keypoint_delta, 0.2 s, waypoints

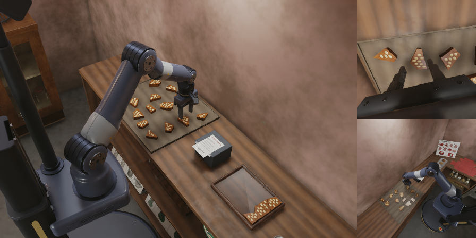R 33 1066 1146, 0 100 0, -71 0 -70, 55. Base. Camera 1130, 0 69 72, 100 0 0

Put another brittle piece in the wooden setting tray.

R500516498499500500499500499 B500500500
